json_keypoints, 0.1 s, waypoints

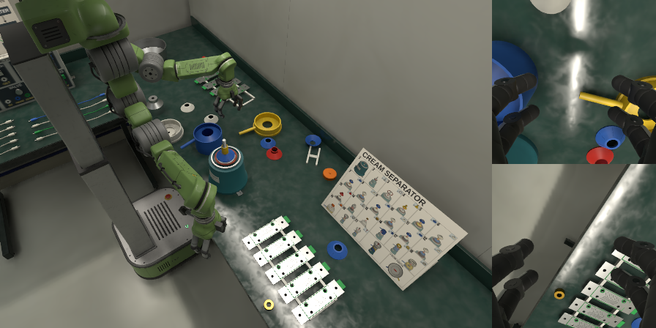R 97 -643 986, 0 0 -100, 86 51 0, 79, tips 19 -47 147, 18 48 147, -18 48 147, -18 -48 147. L 525 -70 914, 0 0 -100, 100 1 0, 74, tips 18 45 145, 18 -45 145, -18 -45 145, -18 46 145. Base. Camera -53 -1101 1919, 35 54 -77, 83 -56 -2
{"right": {"points": [97.4, -643.2, 1106.2, 54.3, -668.2, 986.3, 139.7, -617.6, 986.1], "thumb": [18.6, -47.4, 146.5], "index": [18.4, 47.8, 146.7], "middle": [-18.4, 48.0, 146.5], "ring": [-18.4, -48.0, 146.6]}, "left": {"points": [525.4, -69.7, 1033.5, 571.9, -69.3, 913.4, 478.4, -69.9, 913.7], "thumb": [18.4, 44.6, 145.3], "index": [18.4, -44.9, 145.2], "middle": [-18.4, -45.1, 145.1], "ring": [-18.4, 45.6, 145.5]}, "base": [0.0, 0.0, 0.000]}

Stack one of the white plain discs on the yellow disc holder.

{"right": {"points": [96.7, -641.9, 1107.4, 53.6, -667.2, 987.5, 139.2, -616.5, 987.3], "thumb": [18.6, -47.2, 146.5], "index": [18.4, 47.7, 146.8], "middle": [-18.4, 48.6, 146.4], "ring": [-18.4, -47.7, 146.6]}, "left": {"points": [496.4, 11.2, 1033.5, 556.3, 10.3, 913.1, 434.9, 12.1, 914.0], "thumb": [18.4, 58.6, 146.3], "index": [18.4, -58.9, 146.2], "middle": [-18.4, -59.1, 146.1], "ring": [-18.4, 58.6, 146.5]}, "base": [0.0, 0.3, 0.000]}
